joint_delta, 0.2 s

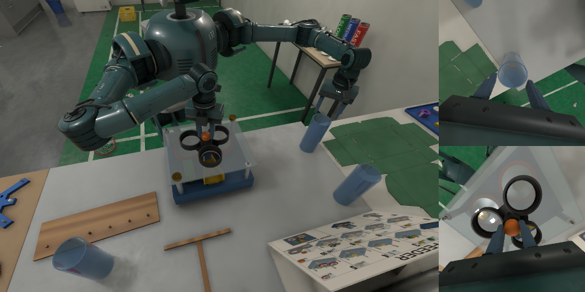R joints 90 44 -80 127 -84 98 134, 339 -138 209, 0 0 -100, 77 63 0, 31. L joints 93 46 -86 79 91 -97 -37, 538 292 208, 0 0 -100, -94 -34 0, 62. Torso joints 353. Base. Camera 730 -407 693, -50 42 -76, 64 77 1

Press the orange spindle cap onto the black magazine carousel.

R493498495499493494500469 L500499500498500500499500 B500500500
